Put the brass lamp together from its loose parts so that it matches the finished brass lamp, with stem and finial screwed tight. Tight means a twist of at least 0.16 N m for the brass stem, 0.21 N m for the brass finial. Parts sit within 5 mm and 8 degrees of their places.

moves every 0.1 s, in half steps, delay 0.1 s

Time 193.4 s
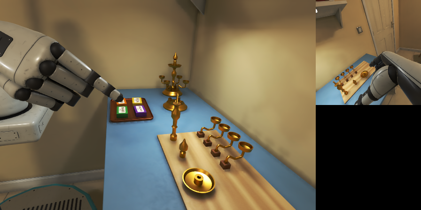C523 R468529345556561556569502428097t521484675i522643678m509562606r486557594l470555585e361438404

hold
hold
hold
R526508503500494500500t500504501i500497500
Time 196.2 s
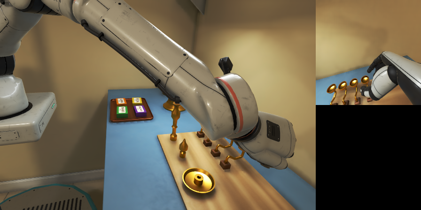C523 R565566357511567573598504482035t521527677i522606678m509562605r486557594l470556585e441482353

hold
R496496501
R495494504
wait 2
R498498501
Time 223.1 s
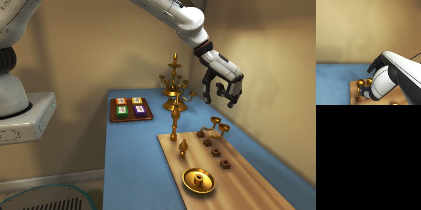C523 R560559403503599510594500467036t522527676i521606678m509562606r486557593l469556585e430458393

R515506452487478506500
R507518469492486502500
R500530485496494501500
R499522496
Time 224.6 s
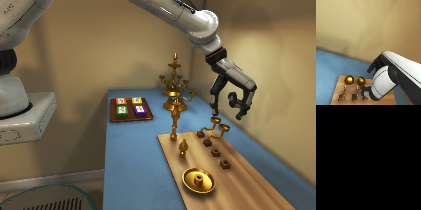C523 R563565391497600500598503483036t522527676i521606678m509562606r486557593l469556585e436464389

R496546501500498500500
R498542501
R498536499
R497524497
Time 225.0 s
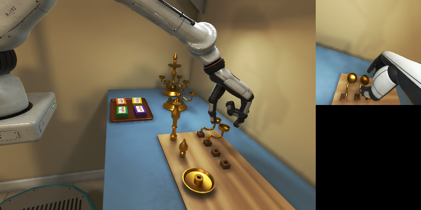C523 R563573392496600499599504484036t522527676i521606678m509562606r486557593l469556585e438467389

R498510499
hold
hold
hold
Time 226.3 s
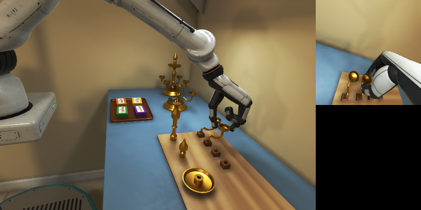C523 R563577391497600499599503484021t522535676i522593678m509562606r486557593l469556585e439468389

Rt499500500
R498490499t500506499i501491498m500500498r500501499l501500499
R498472499t501515497i502483496m500499495r500500496l501500496
R498458499t502522494i503478494
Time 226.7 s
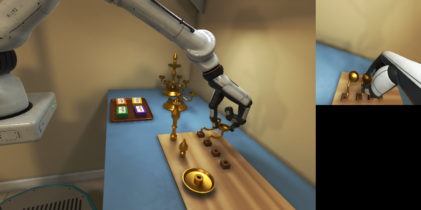C523 R563576391496600499599504484019t521537676i522591678m509562604r486557593l470556584e438467389

R496452501500498500500t502522494m500500495r500500496l501501496
R493458511501492502500t502523494i503480494m500500495r500500496l501501496
R488464524499484502500m500500496r500500496
R480470539499476502500t502522494i503479493m500500496r499501496l500501497
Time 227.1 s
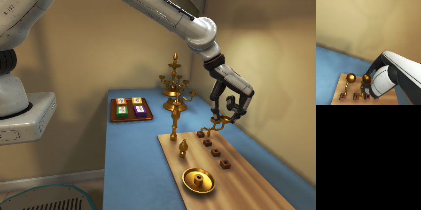C523 R562568392496600499599504487017t522538676i522591678m509562598r486557587l470557579e436464389

R477476549499468502500m500500496r499501496l500501497
R477478555499464502500m500500496r500501496l500501497
R477480561499462502500m500500496r500501497l500501497
R475482564501464502500
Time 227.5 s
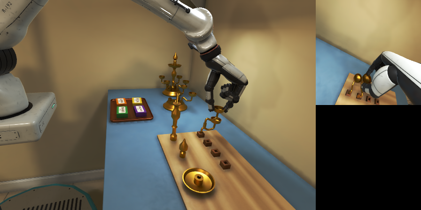C523 R558563402495600496599505509017t522538676i522591678m510562593r486558582l470558575e433461391

R476484559501464502500m500502498r499502498l500501498
R474486560501462504500
R473490564503464503500
R471492565503464503500m500501499r500502499
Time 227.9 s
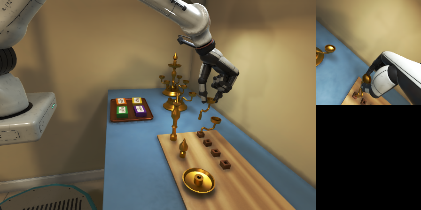C523 R553559416495600493591507540018t522538676i522591678m510564590r486559580l469559572e431459394

R471490563504464505500
R475490562504464505500
R476492559503462503500
R473498558503462503500
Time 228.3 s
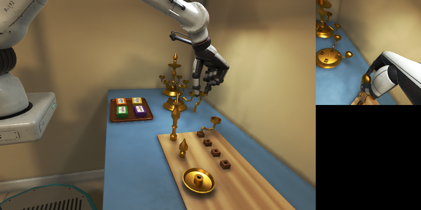C523 R548558428495600493579508561018t522538676i522591678m510564589r486561579l469559572e431460396

R472498559503464503500
R469498557503464503500
R465500556503464503500
R464502553503464503500
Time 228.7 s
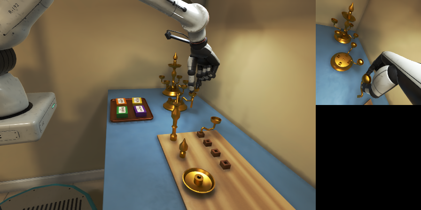C523 R542557443496600492556509583018t522538676i522591678m510564589r486561579l469559572e433463400

R466498554505464503500
R466496554505464503500
R462498555505464503500
R460498556505464503500
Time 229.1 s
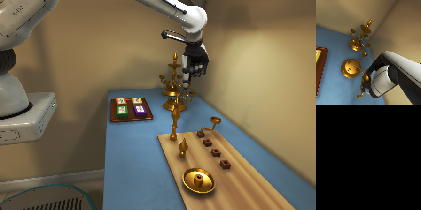C523 R536557453497600493534508594018t522538676i522591678m510564589r486561579l469559572e435464402

R462496555503464503500
R463500551503464503500
R462506549503464503500
R463506542504464501500
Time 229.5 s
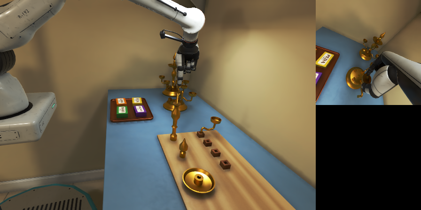C523 R529557465498600494506506600018t522538676i522591678m510564589r486561579l469559572e437468407

R462504541502464501500
R461502539502464501500
R463504538502464501500
R465504536502464501500
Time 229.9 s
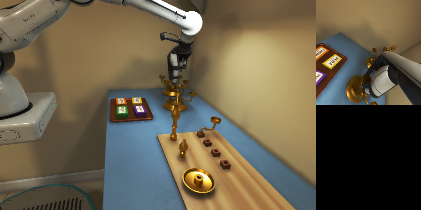C523 R521559475499600496479504598018t522538676i522591678m510564589r486561579l469559572e438472412

R463504538503464503500
R465504536503466503500
R465506531502470501500
R473514521502478501500
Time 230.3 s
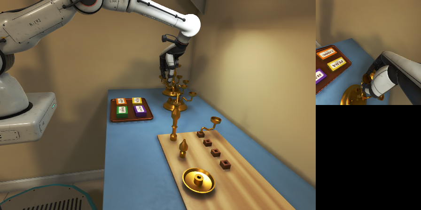C523 R514560484500600498453502588018t522538676i522591678m510564589r486561579l469559572e440478418

R486524510502488501500
R497524503501494502500
hold
hold
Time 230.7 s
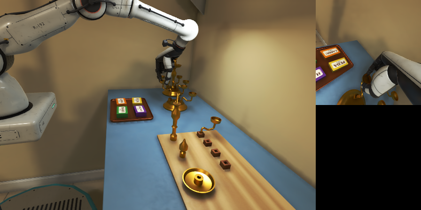C523 R511565488500600499443500582018t522538676i522591678m510564589r486561579l469559572e442482421

R499496496
hold
hold
hold
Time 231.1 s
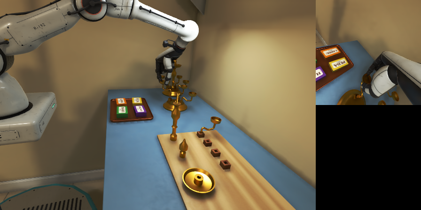C523 R511565488499600499443500582018t522538676i522591678m510564589r486561579l469559572e442483421

R499496496
hold
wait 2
R497500497501502498500
R493504498500504494500
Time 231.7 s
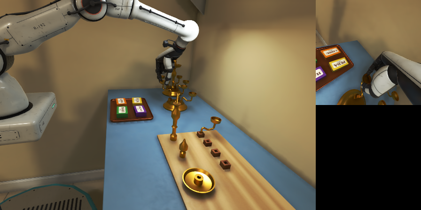C523 R512565488499600499443500582018t522538676i522591678m510564589r486561579l469559572e442483421

R491506498500504494500
R494506500
R498508499499502498500
R499508498
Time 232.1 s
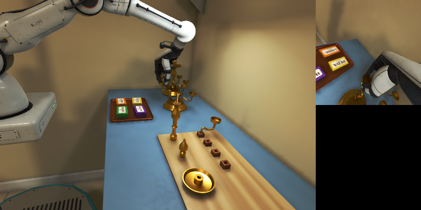C523 R511566488503600499445502583018t522538676i522591678m510564589r486561579l469559572e439479420

R499508498
R499508496
R497510497
R499512498
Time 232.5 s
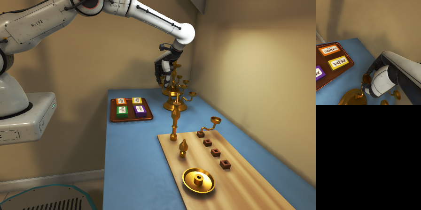C523 R511569488503600499445502584018t522539676i522591678m510564589r486561579l469559572e440479420

R501514498t503521495
R500508500
R498504499
hold
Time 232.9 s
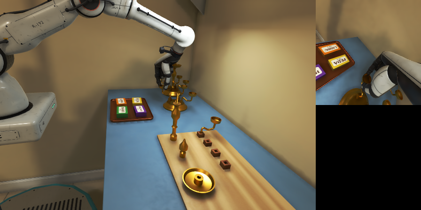C523 R511572488503600499445502584018t522538676i522591678m510564589r486561579l469559572e440480421

hold
hold
R499500498t501511497i501489497
Rt500499500i500499500
Ri500501500
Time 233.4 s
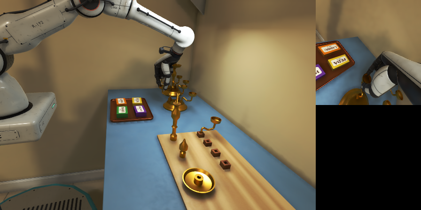C523 R511572488503600499445503584018t522538676i522592678m510564589r486561579l469559572e440480421

Rt500498500i500501500
Rt500498500i500501500
Rt500497500i500502500
Rt500492500i500509500m500498506r500498505l501498504
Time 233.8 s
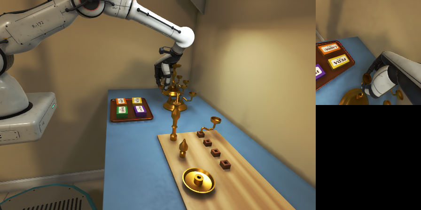C523 R511572488503600499445503584022t522536676i522594678m510564589r486561579l469559572e440480421

Rt500492500i500513500m500497510l500498504
Ri500509500m499497511r500498510l501497508
Ri499503500m499500509r500498507l500499505
Rm500501506r500500505l500500504
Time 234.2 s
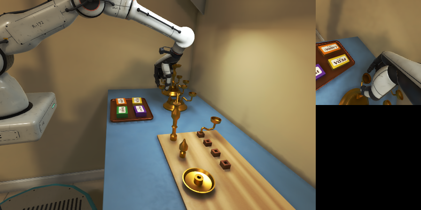C523 R511572488503600499445503584035t522528676i522606678m509561602r486558589l469556580e440480421

Rr500500503l501500502
R497486497m500500502r500500503l501500502
R495464497t499500500l501500502
R500452492501504502500r500499502l500500502
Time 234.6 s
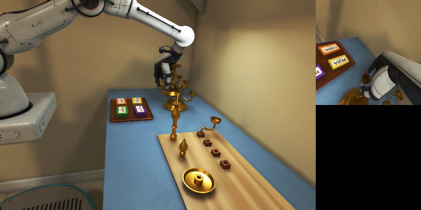C523 R511570488503600499445503584035t522527676i521606678m509562605r486558592l470556582e440480421

R508458479499510502500l500499502
R522472460497518505500
R532482447498528507500
R539486436498534509500
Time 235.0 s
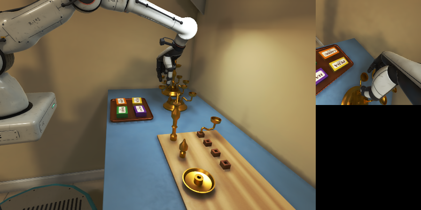C523 R513563482500600498454502589035t521527676i521606678m509562605r486557594l469555585e439476418

R542484429497536509500
R543484429496536507500
R544486431498536507500
R544488431498536507500
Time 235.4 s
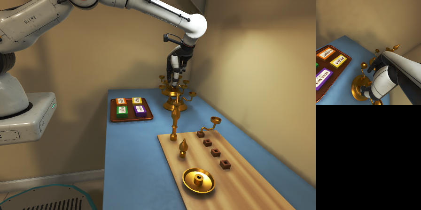C523 R522560467492600497481502598035t521527676i521606678m509562605r486557594l469555585e441474410

R546490430497534505500
R548492429497534505500
R546494430500536506500
R544496431500536506500
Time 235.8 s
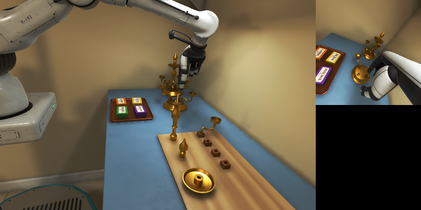C523 R533558450485599499511502599035t521527676i521606678m509562605r486557594l469555585e444475400

R543496429499534504500
R545496428499534504500
R547496427502536506500
R545498428502536506500
